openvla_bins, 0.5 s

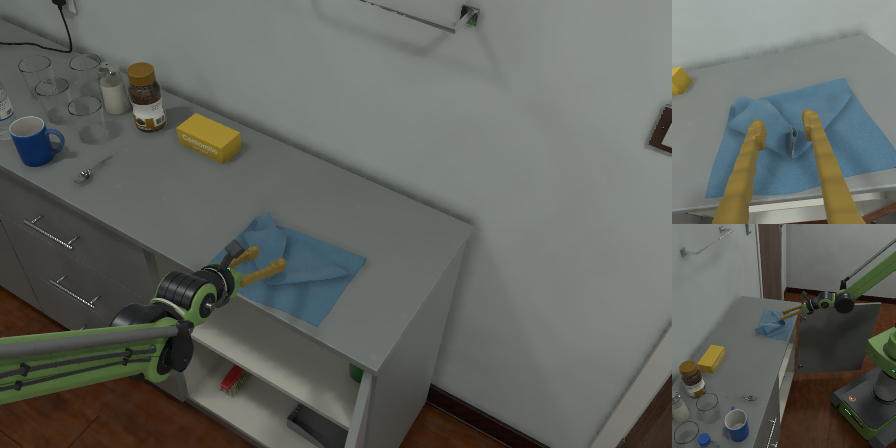R -140 70 1335, 42 -20 89, 87 38 -32, 47. Camera 1893, 3 -69 -72

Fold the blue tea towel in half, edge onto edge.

144 98 139 56 99 160 210
